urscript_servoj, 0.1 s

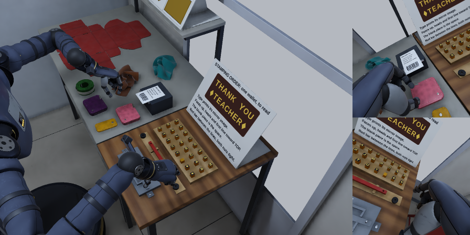R joints 49 77 -40 109 74 -67 29, 523 -381 137, -1 11 -99, 100 3 -1, 72, tips 15 -12 123, 15 105 124, 6 44 74, -10 41 66, -21 39 60. L joints 74 42 -68 129 50 -92 90, 483 91 143, 3 -24 -97, -99 -13 0, 11, tips 15 -28 124, 15 -65 125, 6 -44 74, -10 -40 66, -22 -39 59. Torso joints 631. Camera 346 -934 1061, 26 63 -73, 92 -38 0
servoj([0.8523, 1.3502, -0.6898, 1.9105, 1.2900, -1.1696, 0.5143]) # right
rq_move(64) # right
set_thumb([0.015, -0.012, 0.123]) # right
set_index([0.015, 0.105, 0.124]) # right
set_middle([0.006, 0.044, 0.074]) # right
set_ring([-0.010, 0.041, 0.066]) # right
set_little([-0.021, 0.039, 0.060]) # right
servoj([1.2865, 0.7385, -1.1941, 2.2455, 0.8653, -1.6073, 1.5678]) # left
rq_move(226) # left
set_thumb([0.015, -0.028, 0.124]) # left
set_index([0.015, -0.065, 0.125]) # left
set_middle([0.006, -0.044, 0.074]) # left
set_ring([-0.010, -0.040, 0.066]) # left
set_little([-0.022, -0.039, 0.059]) # left
set_torso([0.631])

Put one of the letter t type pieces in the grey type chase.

servoj([0.9056, 1.1808, -0.7560, 1.8645, 1.1507, -1.2136, 0.5616]) # right
set_index([0.016, 0.106, 0.124]) # right
set_middle([0.006, 0.043, 0.075]) # right
set_ring([-0.010, 0.041, 0.067]) # right
servoj([1.2886, 0.7390, -1.1919, 2.2454, 0.8696, -1.6080, 1.5668]) # left
rq_move(225) # left
set_little([-0.021, -0.039, 0.060]) # left
set_torso([0.630])
